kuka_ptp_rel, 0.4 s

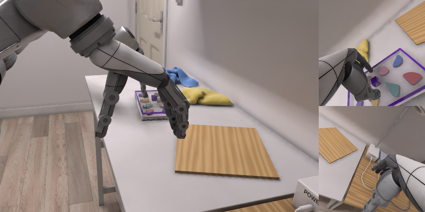R joints 61 92 -23 136 89 -89 63, 504 -328 1023, 0 0 -100, 100 0 0, 104, tips 9 -10 133, 25 112 135, 7 113 135, -11 113 131. L joints 113 83 -123 131 51 -51 90, 610 300 857, 4 2 -100, -100 -6 -4, 32, tips 13 -17 134, 16 -84 136, 7 -47 80, -11 -44 71. Torso joints 509. Base. Camera 469 -774 1235, 14 92 -37, 99 -14 2

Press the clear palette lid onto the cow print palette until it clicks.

R: PTP_REL {A1 0.05, A2 -0.03, A3 -0.01, A4 0.02, A5 0.01, A6 -0.05, A7 0.04}
L: PTP_REL {A1 6.74, A2 5.86, A3 1.38, A4 -0.37, A5 11.98, A6 -1.93, A7 -11.88}
L: GRIP(32.1)
